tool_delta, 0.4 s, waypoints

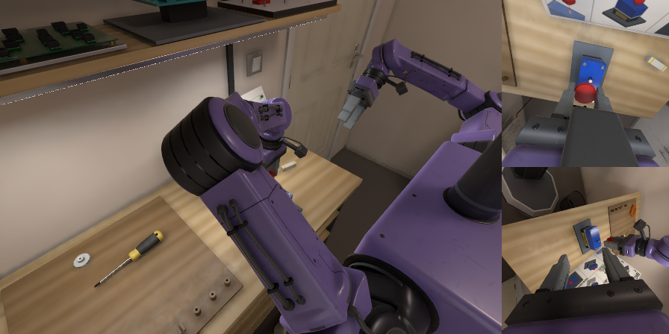R 293 377 614, -49 75 -44, -56 -66 -50, 62. L 57 504 505, 0 100 0, 67 0 75, 38. Base. Camera 1523, 0 68 73, 100 -1 0

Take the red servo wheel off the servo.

R500501501501500500500 L497407514500500500490 B500500500
